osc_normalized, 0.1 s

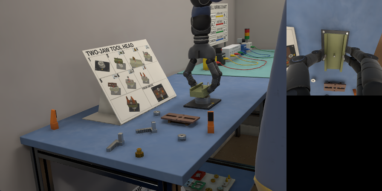R 781 -276 934, 0 0 -100, -91 -42 0, 52, tips 0 -37 176, 15 37 178, -15 37 178. Camera -172 577 1233, 83 -50 -25, -53 -85 -7

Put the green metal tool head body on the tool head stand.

[0.000, 0.006, -0.008, 0.000, 0.000, 0.000, 0.52, 0.000, 0.000, 0.000, 0.000, 0.000, 0.000, 0.000, 0.000, 0.000]
